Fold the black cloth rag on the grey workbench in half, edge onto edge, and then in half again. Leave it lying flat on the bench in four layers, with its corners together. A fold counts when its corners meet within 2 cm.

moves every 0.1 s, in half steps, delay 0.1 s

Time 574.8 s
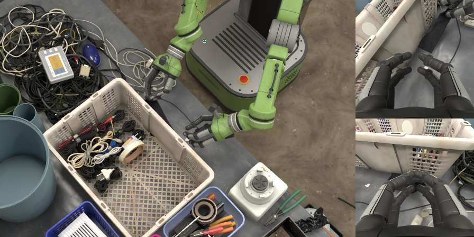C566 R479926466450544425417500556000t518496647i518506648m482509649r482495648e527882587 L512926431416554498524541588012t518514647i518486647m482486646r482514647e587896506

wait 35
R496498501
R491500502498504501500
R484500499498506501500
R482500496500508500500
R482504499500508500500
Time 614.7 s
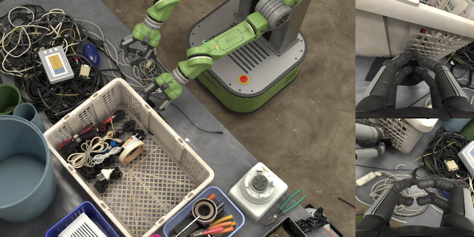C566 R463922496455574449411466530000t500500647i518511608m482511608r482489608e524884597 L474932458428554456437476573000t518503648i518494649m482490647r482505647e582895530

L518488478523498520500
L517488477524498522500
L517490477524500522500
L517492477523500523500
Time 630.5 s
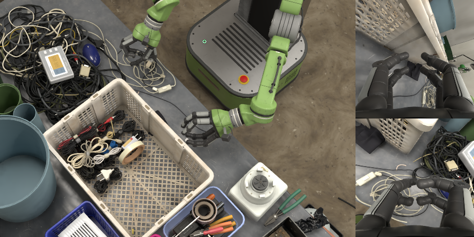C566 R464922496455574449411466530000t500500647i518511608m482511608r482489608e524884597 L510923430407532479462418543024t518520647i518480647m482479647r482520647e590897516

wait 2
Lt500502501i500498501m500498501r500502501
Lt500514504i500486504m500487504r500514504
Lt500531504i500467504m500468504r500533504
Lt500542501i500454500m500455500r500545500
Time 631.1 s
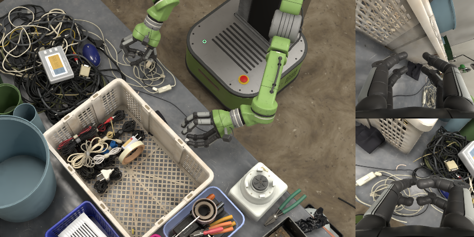C566 R464922496455574449411466530000t500500647i518511608m482511608r482489608e524884597 L510923430407532479462418543039t518528649i518473649m482473649r482527649e591897516

Lt500537497i500458496m500458496r500541496
Lt500525495i500474495r500526495
Lt500513497
hold
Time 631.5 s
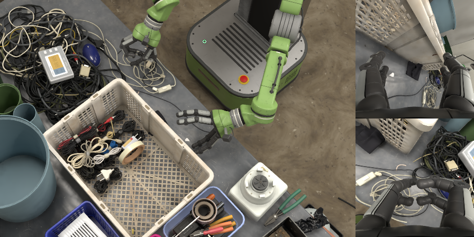C566 R464922496455574449411466530000t500500647i518511608m482511608r482489608e524884597 L510923430407532479462418543126t518571648i518428647m482428648r482571647e591897516

hold
hold
Lt500497500i500502500m500502500r500498500
Lt500491500i500508500m500508500r500492500
Lt500488500i500512500m500512500r500488500
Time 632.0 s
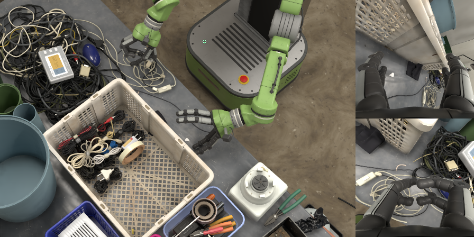C566 R464922496455574449411466530000t500500647i518511608m482511608r482489608e524884597 L510923430407532479462418543126t518574647i518427647m482426647r482573647e591897516

Lt500490500i500512500m500511500r500489500
Lt500492499i500511499m500510499r500489499
Lt500494500i500511500m500510500r500489500
Lt500495500i500512500m500510500r500489500
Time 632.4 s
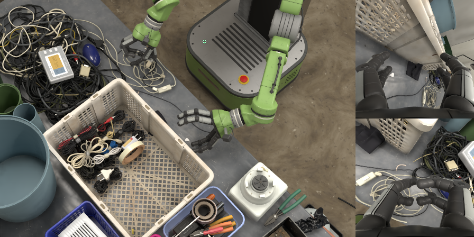C566 R464922496455574449411466530000t500500647i518511608m482511608r482489608e524884597 L510923430407532479462418543104t518561647i518441647m482440647r482559647e591897516

Lt500494500i500513500m500511500r500488500
Lt500493500i500512500m500511500r500488500
Lt500492500i500512500m500511500r500488500
Lt500492500i500512500m500511500r500488500
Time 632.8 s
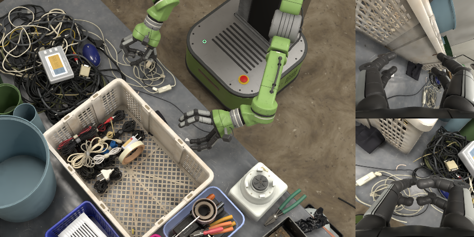C566 R464922496455574449411466530000t500500647i518511608m482511608r482489608e524884597 L510923430407532479462418543082t518553647i518456646m482453647r482546647e591897516

Lt500491500i500512500m500512500r500488500
Lt500491500i500512500m500512500r500488500
Lt500491500i500512500m500512500r500488500
Lt500489500i500512500m500513500r500488500
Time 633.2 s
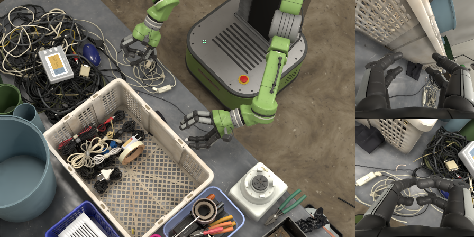C566 R464922496455574449411466530000t500500647i518511608m482511608r482489608e524884597 L510923430407532479462418543058t518543647i518469647m482466647r482532647e591897516

Lt500488500i500512500m500513500r500488500
Lt500488500i500505500m500512500r500493500
Lt500487500i500505500m500506500r500494500
Lt500487500i500503500m500505500r500496500
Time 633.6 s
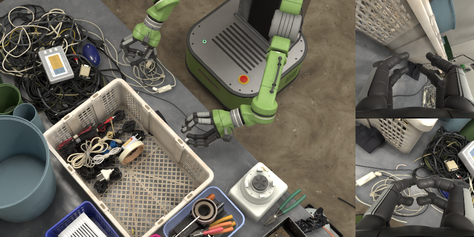C566 R464922496455574449411466530000t500500647i518511608m482511608r482489608e524884597 L510923430407532479462418543031t518529647i518482647m482480647r482519647e591897516

Lt500497499i500506499m500505499r500495499
Lt500494497i500512496m500512496r500488496
Lt500498500i500501500m500501500r500499500
Lt500492499i500505498m500506498r500494498
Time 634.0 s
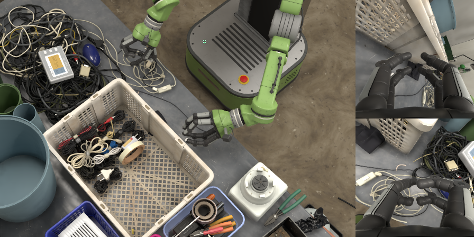C566 R464922496455574449411466530000t500500647i518511608m482511608r482489608e524884597 L510923430407532479462418543016t518519646i518487646m482487646r482513646e591897516

Lt500490497i500509496m500510496r500491496
Lt500499500i500496501m500496501r500504501
hold
hold
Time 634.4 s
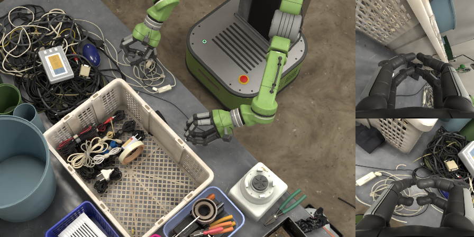C566 R464922496455574449411466530000t500500647i518511608m482511608r482489608e524884597 L510923430407532479462418543000t518510644i518494643m482493644r482507644e591897516

Lt500504502i500493502m500494502r500506502
Lt500515505i500483505m500483505r500517505
Lt500535506i500466506m500468505r500537506
Lt500548502i500450501m500452501r500545502
